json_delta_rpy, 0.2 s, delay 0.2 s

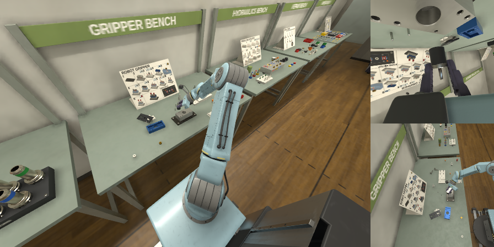R 580 -270 118, 58 54 -61, -69 73 0, 27. Base. Camera 2 135 662, 54 -42 -73, -62 -78 0

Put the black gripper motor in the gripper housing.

{"arm": {"position": {"x": -3.7, "y": -3.7, "z": -9.1}, "rotation": {"roll": -0.1, "pitch": -0.1, "yaw": 0.3}, "grip": 0.01}}
